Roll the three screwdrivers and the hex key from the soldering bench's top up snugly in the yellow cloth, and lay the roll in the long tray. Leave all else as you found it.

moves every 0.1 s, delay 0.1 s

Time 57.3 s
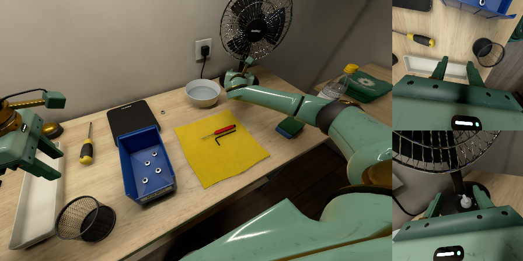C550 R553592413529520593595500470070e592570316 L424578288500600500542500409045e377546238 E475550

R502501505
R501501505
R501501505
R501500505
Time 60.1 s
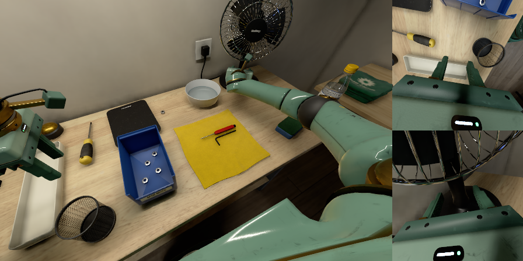C550 R558596430532521593595500467070e581570321 L424578288500600500542500409045e377546238 E475550

R502501504
R502501504
R501501504
hold
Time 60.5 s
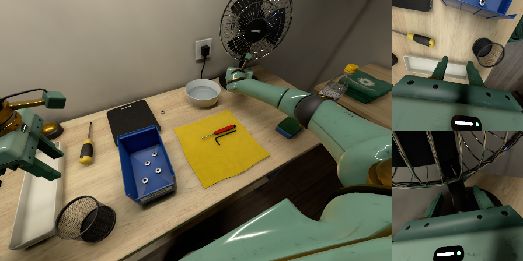C550 R559597432532521593595500467070e579569322 L424578288500600500542500409045e377546238 E475550

R500499500
hold
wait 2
R500499500501500500460
R500499500501500500460
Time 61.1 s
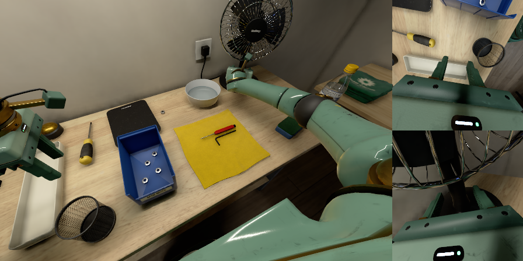C550 R559597432532520593595501467066e579570322 L424578288500600500542500409045e377546238 E475550

R500500499500500500460
R499500500500500500463
hold
hold
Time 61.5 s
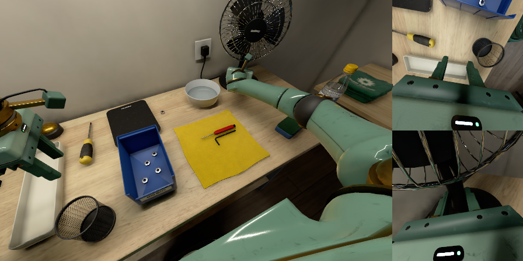C550 R559597433532520593594501467035e579570322 L424578288500600500542500409045e377547238 E475550

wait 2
R498500500499500500500
R497500500
hold
R497499500
hold
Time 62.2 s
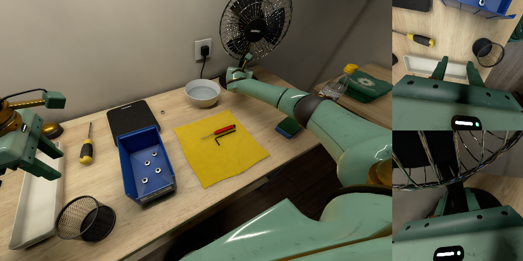C550 R559597432532521592594501467035e579569322 L424578288500600500542500409045e377546238 E475550

R497498500
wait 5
R497496500500499500500
R498495499500498500500
R499494497500497500500
R500492496501496500500
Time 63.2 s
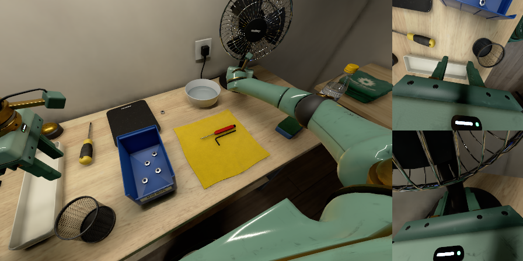C550 R559597432531522592595500468035e581569321 L424578287500600500542500409045e377546238 E475550

R503491495501495499500
R505491495501494499500
R507491495502493500500
R509491493502493500500
